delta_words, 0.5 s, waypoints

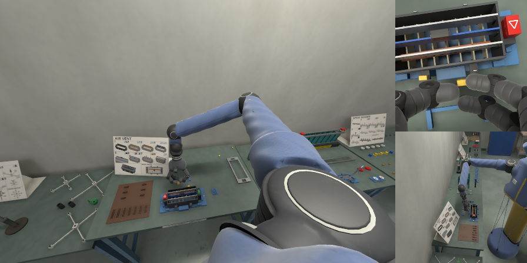R -127 795 508, 1 96 -29, -100 3 4, 2, tips 0 -14 158, 15 15 161, -15 7 158. Base. Camera 877, 0 60 80, 100 0 0

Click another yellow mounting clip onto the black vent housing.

R left 21 down 17 near 16 cw 1 tipleft 1 close 2t500503498i500495498m500500500 B500500500
